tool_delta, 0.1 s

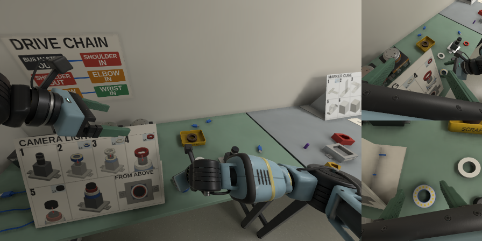R 7 487 285, -28 83 48, 85 -1 52, 75. L -181 210 287, 49 63 61, 69 14 -71, 110. Base. Camera 546, 0 60 80, 100 0 0

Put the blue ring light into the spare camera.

R495498503501499499500 L500500500 B500500500
